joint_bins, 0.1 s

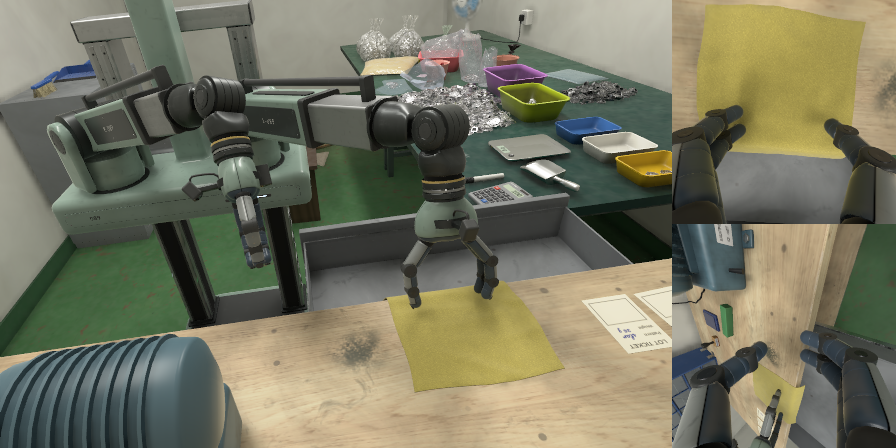R joints -47 104 74 -22 -75 -142, 517 208 1007, 58 11 -81, -80 -14 -59, 36, tips 0 -27 146, 12 26 146, -12 26 146. L joints 36 98 126 11 -82 56, 571 488 930, 33 1 -94, 3 -100 1, 89, tips 0 54 146, 12 -52 147, -12 -51 147. Torso joints 576. Camera 1004 300 1369, -83 5 -55, 12 99 -9

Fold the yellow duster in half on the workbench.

123 122 123 119 140 136 73 128 128 128 128 128 128 128 128 128 139 125 126 149 128 134 151 128 127 128 128 133 128 128 133 129 128
